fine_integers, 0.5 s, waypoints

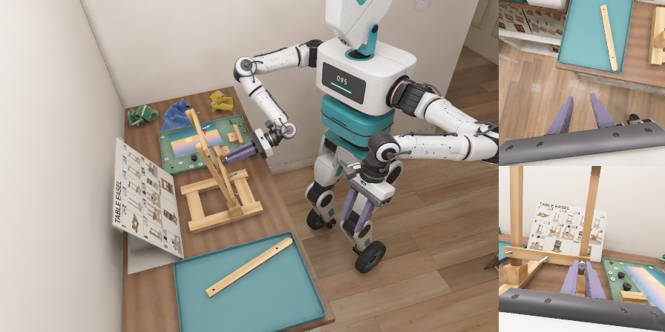R 567 -168 124, 92 -31 -23, -32 -95 0, 16. L 490 380 208, 26 -1 -97, -4 -100 0, 42. Base. Camera 1036 746 1042, -38 -62 -69, -81 59 -9
56736,-16834,12397,22822,-3838,18147,1616,49006,38044,20773,31110,-659,4107,4185,0,0,0

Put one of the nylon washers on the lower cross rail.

57118,-16996,12290,22824,-3825,18139,1239,49013,38025,20811,31112,-661,4109,4185,-1,0,-1
